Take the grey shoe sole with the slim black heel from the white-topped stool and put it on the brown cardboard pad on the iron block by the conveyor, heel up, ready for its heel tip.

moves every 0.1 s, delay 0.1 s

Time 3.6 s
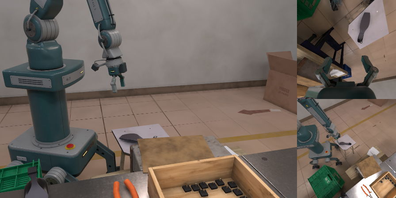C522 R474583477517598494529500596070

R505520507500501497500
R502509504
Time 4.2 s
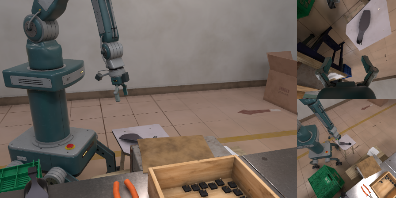C522 R476592480519598494530500595070

hold
R499498499
hold
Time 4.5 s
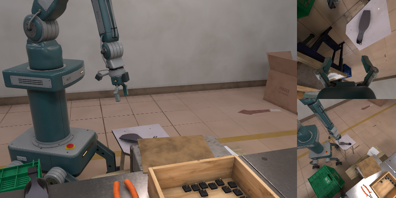C522 R476592480519598494530500595070

R498498499
hold
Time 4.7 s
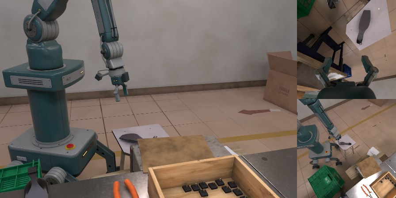C522 R476591479519598494530500595070

R499498500
hold
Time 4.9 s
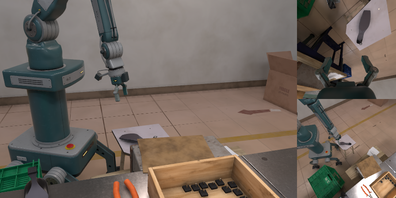C522 R476591479519598494530500595070

R500502501
R503509503498501499500
